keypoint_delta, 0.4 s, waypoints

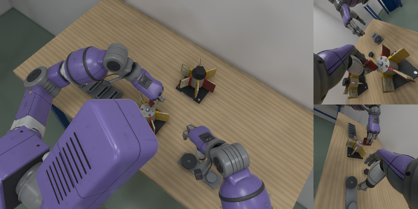R 147 850 298, -1 100 2, -38 -2 92, 73, tips 15 3 125, 24 91 126, 6 91 125, -10 40 66. L 21 868 493, 26 94 22, -78 7 62, 2, tips 15 -38 124, 24 -55 126, 7 -55 125, -10 -43 56. Base. Camera 1852, 3 88 47, 100 -3 0

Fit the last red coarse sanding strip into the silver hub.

R500511500501501495497500503t500500500i500500499m500501500r500500500 L521506528474510456468511463t503487495i499506498m499506497r500500500 B500500500
